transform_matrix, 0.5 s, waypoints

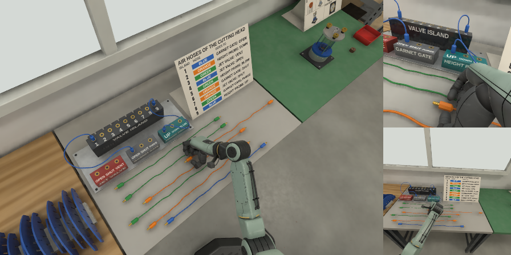R 648 -48 -1, -2 42 -91, 100 3 -1, 14, tips 22 32 128, 23 78 129, 8 52 89, -13 48 80. Base. Camera 384 187 948, 36 -30 -88, -52 -85 7
matrix: -0.028 0.999 -0.020 0.648 0.906 0.034 0.422 -0.048 0.422 -0.007 -0.906 -0.001; gripper: 0.014; thumb: 0.022 0.032 0.128; index: 0.023 0.078 0.129; middle: 0.008 0.052 0.089; ring: -0.013 0.048 0.080
base: 0.000 0.000 0.000

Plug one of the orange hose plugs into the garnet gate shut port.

matrix: -0.026 0.999 -0.031 0.646 0.905 0.036 0.423 -0.046 0.424 -0.017 -0.906 -0.006; gripper: 0.009; thumb: 0.022 0.039 0.128; index: 0.023 0.080 0.130; middle: 0.008 0.053 0.090
